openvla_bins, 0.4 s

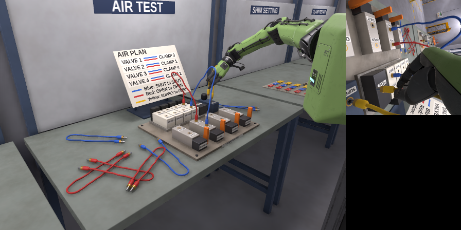R 196 -157 1241, -59 67 46, -32 32 -89, 0, tips 19 39 124, 21 57 126, 6 32 90, -10 39 107. Base. Camera 1361, 0 -92 -39

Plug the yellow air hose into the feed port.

128 128 127 128 127 128 0 128 128 128 128 128 128 128 128 128 128 128 128 128 128 128
